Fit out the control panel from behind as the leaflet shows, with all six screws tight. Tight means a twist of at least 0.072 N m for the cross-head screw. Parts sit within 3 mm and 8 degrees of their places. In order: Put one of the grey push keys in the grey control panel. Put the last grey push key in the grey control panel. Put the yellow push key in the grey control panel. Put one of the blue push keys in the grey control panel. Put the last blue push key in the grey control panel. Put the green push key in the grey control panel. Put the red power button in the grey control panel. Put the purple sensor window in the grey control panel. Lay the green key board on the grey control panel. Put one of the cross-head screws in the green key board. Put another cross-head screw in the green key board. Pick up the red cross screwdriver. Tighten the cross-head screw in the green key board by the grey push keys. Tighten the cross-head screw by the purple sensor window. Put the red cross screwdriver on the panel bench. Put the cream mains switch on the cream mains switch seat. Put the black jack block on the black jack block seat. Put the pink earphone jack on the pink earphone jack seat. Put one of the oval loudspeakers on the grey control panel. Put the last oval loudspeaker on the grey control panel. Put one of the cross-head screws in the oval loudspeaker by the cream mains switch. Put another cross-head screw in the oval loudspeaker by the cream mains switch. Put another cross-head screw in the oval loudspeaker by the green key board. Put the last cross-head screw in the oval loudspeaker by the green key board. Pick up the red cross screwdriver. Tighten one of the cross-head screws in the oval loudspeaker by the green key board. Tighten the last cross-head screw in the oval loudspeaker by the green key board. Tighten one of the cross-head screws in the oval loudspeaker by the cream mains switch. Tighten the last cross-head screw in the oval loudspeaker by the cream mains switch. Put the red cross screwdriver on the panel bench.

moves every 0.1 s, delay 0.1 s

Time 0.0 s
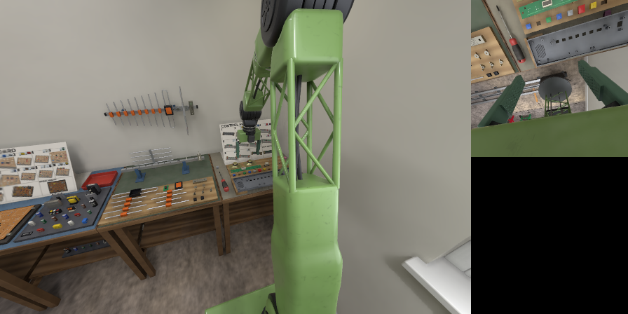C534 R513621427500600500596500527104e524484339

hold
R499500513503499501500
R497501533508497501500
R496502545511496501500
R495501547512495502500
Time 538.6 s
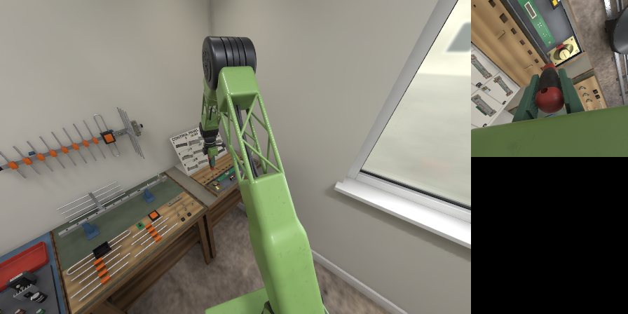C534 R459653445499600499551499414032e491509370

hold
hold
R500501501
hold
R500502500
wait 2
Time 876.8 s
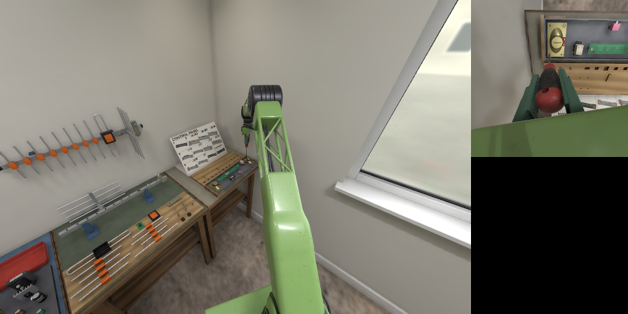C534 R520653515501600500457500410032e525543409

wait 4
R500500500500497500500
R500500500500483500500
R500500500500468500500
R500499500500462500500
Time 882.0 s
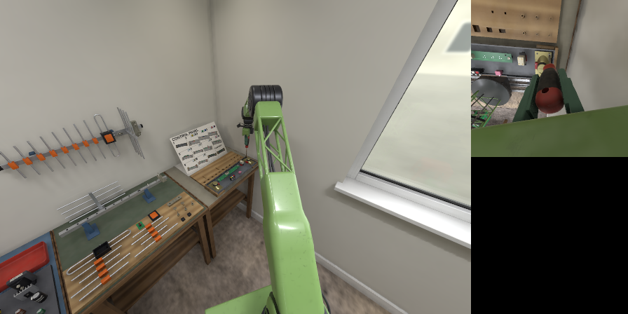C534 R519654515500600500538500592032e525543409

R500505500500521500500
R500504500500525500500
R500504500500526500500
R500504500500526500500
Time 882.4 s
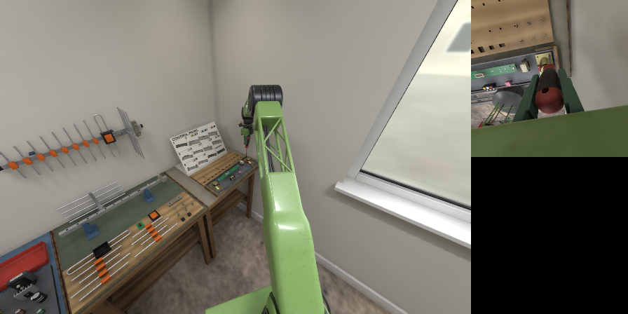C534 R519654515500600501568500573032e525543409

R500504500500526500500
R500504500500526500500
R500504500500526500500
R500504500500526500500
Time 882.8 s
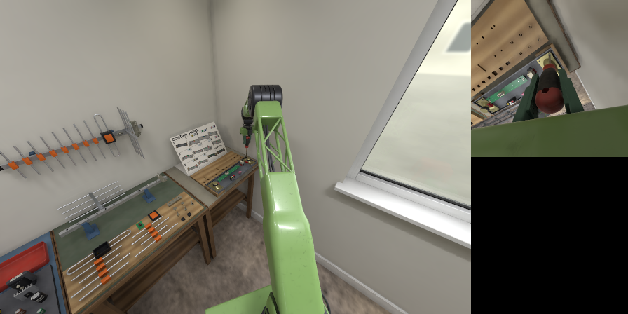C534 R519654515500600501591500541032e525543409

R500504501499527500500
R500504501499527500500
R500504500500526500500
R500504499501526500500
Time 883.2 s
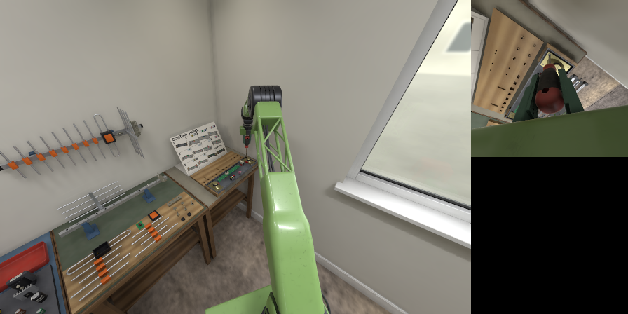C534 R519654515500600501600500502032e525544409

R500504500500526500500
R500505500500526500500
R500505500500526500500
R500504500500526500500
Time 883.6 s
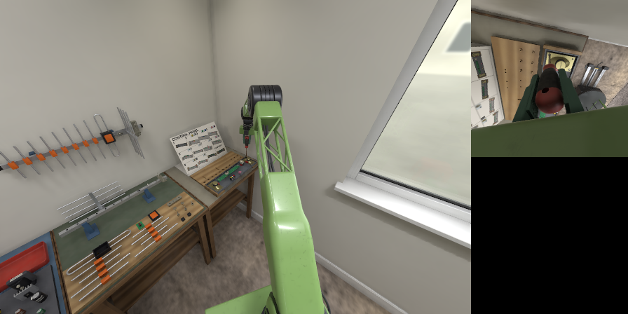C534 R519654515501600501593500463032e525543409

R501504500500526501500
R501504500500526501500
R500504500500527500500
R500505500500527500500
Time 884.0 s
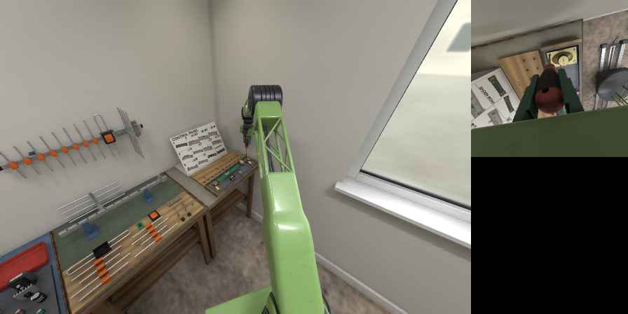C534 R520654515501600501571500430032e525543409

R500504500500526500500
R500504501499526500500
R500505500500526500500
R500504500500526500500
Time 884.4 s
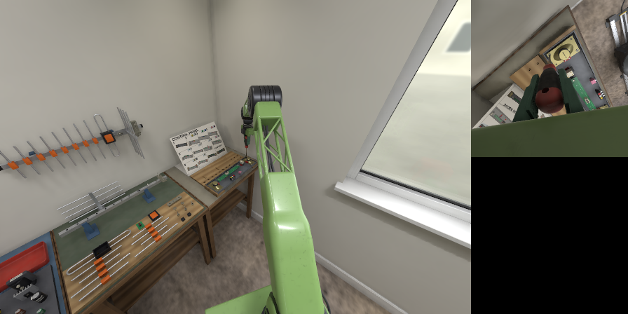C534 R520654515501600500542500409032e525544409

R500504500500526500500
R500504500500526500500
R500505500500526500500
R500504500500526500500
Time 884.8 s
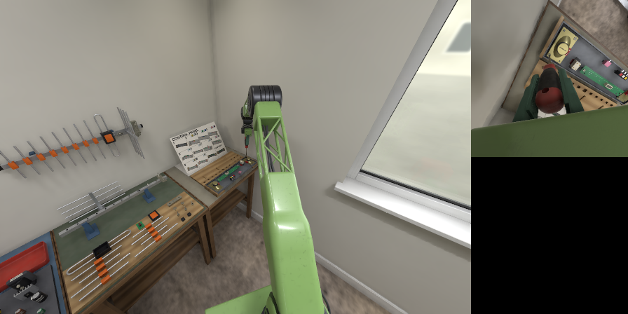C534 R519654515501600500499500400032e525544410

R500505500500526500500
R501504500500527501500
R501504500500524501500
R500500500500513500500
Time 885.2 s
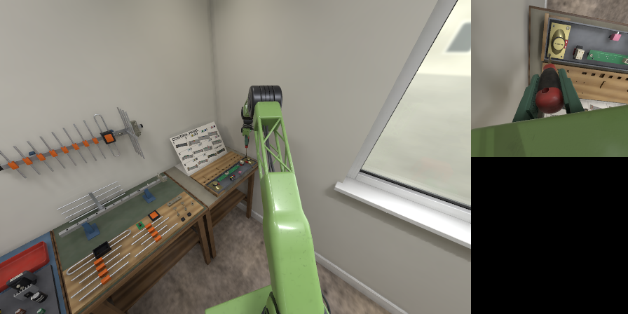C534 R520654515500600500461500408032e525544409

R499499500500502499500
R501499500500497500500
R500499500500496500500
R500498500500497500500
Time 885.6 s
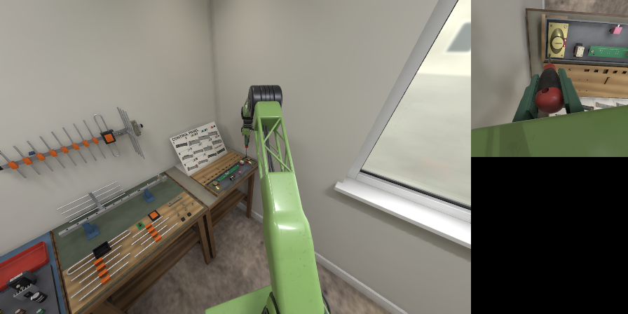C534 R520654515501600500462500407032e525544409

R499498500
R500497500
R500498500
hold
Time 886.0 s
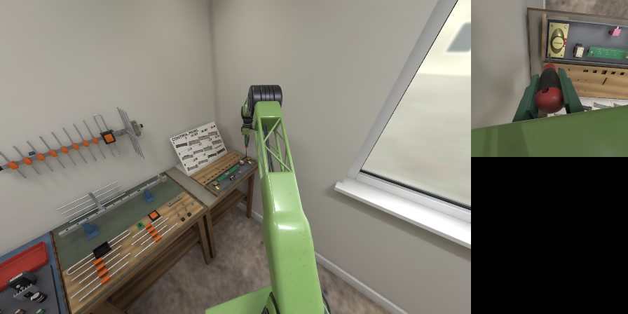C534 R519653515501600500463501407032e525543409

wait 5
R500499500
R500499500500491500500
R500499500500475500500
R500500500500464500500
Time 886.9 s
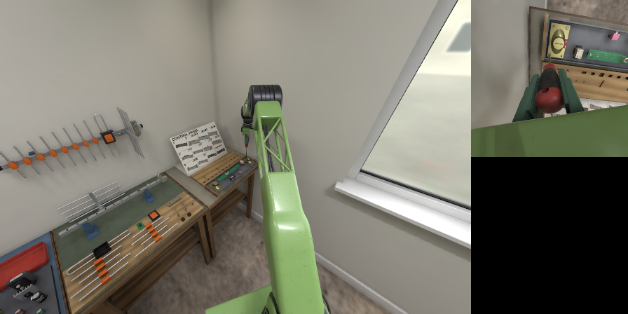C534 R520653515501600500481501402032e525543409

R500500500500461500500
R500500500500461500500
R500500500500461500500
R500500501499461500500
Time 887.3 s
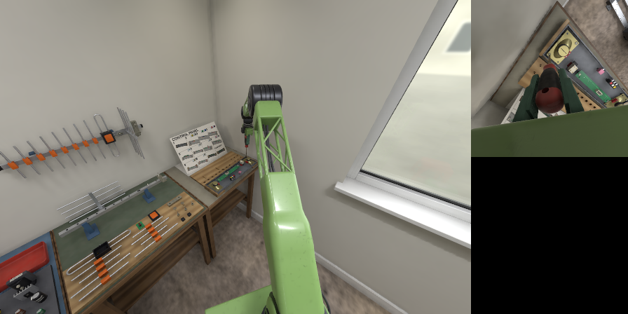C534 R519653515501600501540500408032e525543409

R500500501499460500500
R500500500500460500500
R500499500500461500500
R500499500500461500500
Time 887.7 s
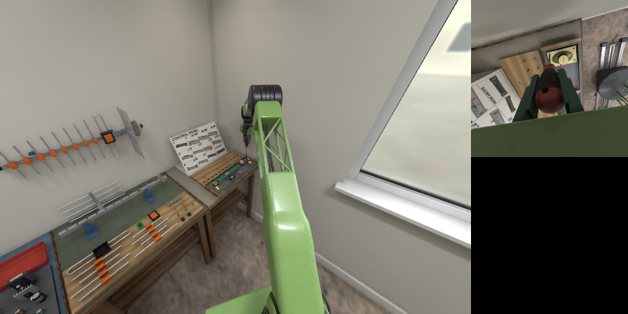C534 R519653515500600501585500448032e525543409

R500500500500461500500
R500499500500461500500
R500500500500461500500
R500501500500460500500
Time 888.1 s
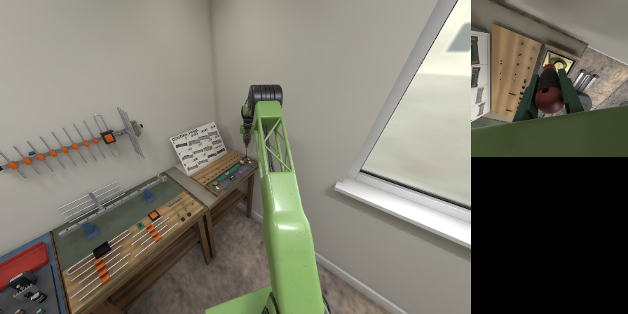C534 R519653515500600501600500506032e525543409

R500499500500460500500
R500499500500461500500
R500500500500461500500
R500500500500461500500
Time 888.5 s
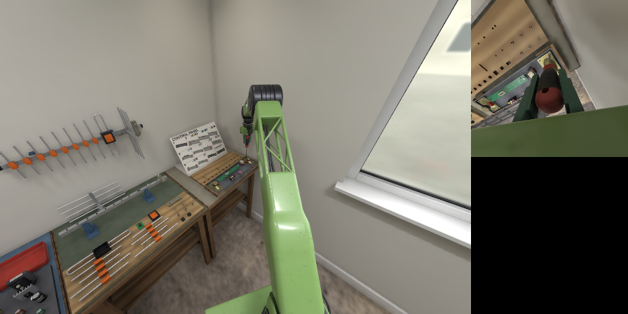C534 R519653515500600501578500563032e525543409

R500500500500461500500
R500500500500460500500
R500500500500469500500
R500500500500486500500
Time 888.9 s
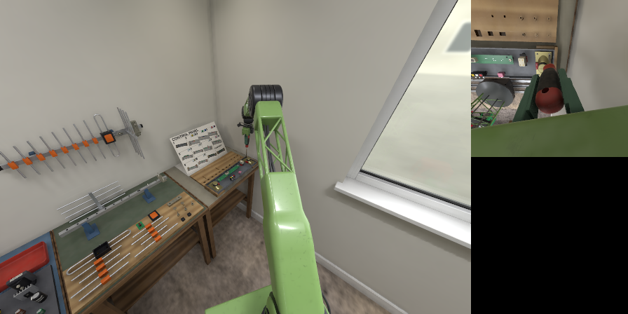C534 R519653515499600500533500594032e526543409

hold
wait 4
R500501500
R500502500
R500503500
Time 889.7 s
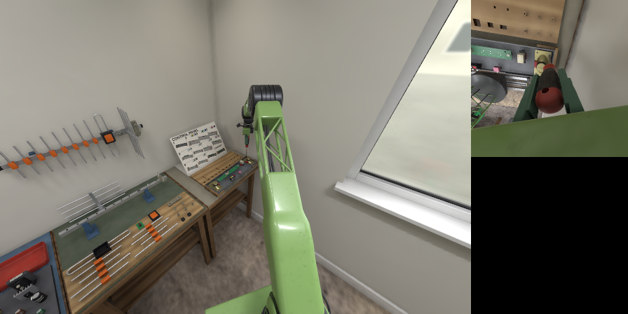C534 R519653515499600500531500595032e526543409

R500502500
R500502500
R500502500
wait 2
R500503500
hold
R500502500
R500503500
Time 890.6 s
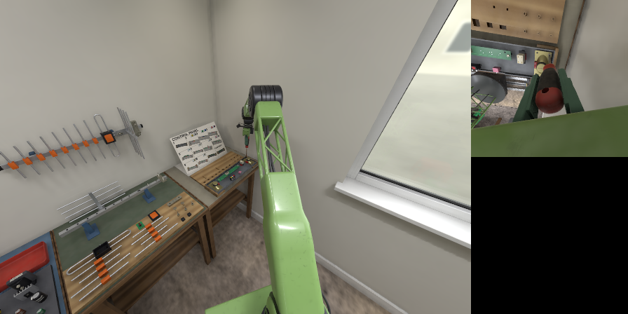C534 R519654515499600500531500595032e526543409

hold
R500504500
hold
R500504500500506500500
R500504499500516500500
R500504499500523500500
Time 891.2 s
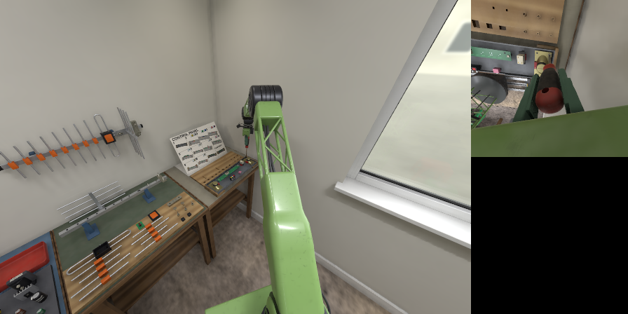C534 R519654515499600501537500593032e526543409

R500504501499526500500
R500504501499527500500
R500504499500526500500
R500504500500526500500
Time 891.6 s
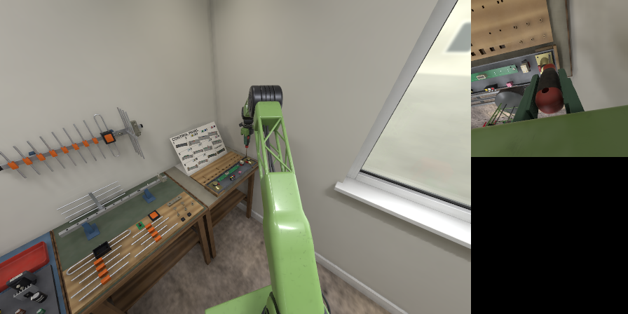C534 R519654515499600501570500571032e525543409

R500504501499527500500
R500505499500527500500
R500504500500526500500
R500504501499526500500
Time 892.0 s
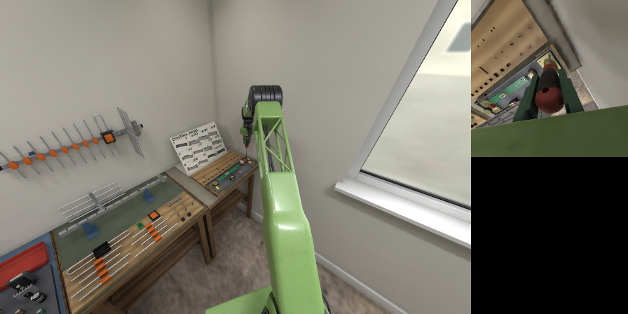C534 R519654515500600502592500538032e525543409

R500504499500526500500
R500504498501526500500
R500504501499526500500
R500505500499527500500
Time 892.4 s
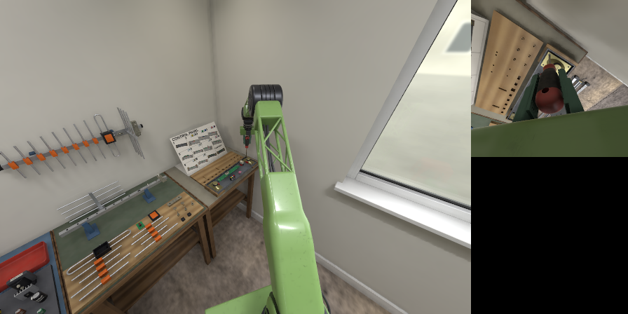C534 R520654515500600501600500500032e525544409

R500505500500527500500
R500504500500526500500
R500504501499526500500
R500504500500526500500
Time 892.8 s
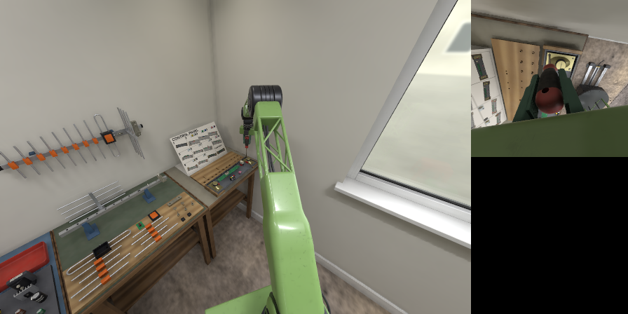C534 R519654515501600501592500460032e525544409

R500504500500526500500
R500504500500527500500
R500504500500527500500
R500505500500526500500
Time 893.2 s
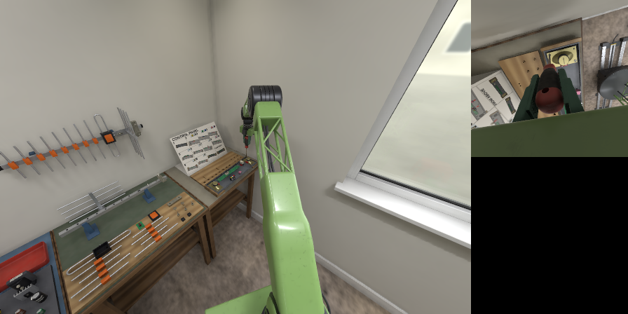C534 R520654515501600500569500427032e525544409

R500504500500526500500
R501504500500526501500
R501505500500526501500
R500504500500526500500
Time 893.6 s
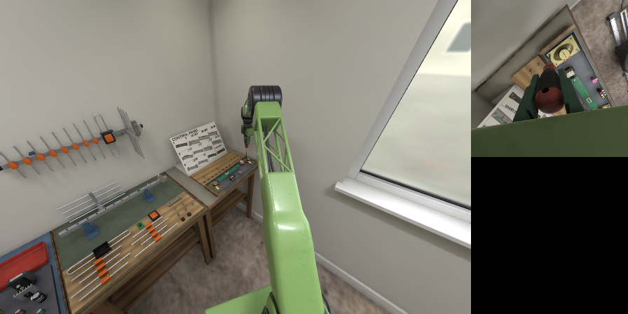C534 R520654515501600500540500408032e525544409

R498504500500527499500
R500505500500527500500
R501505500500526501500
R501504500500526501500
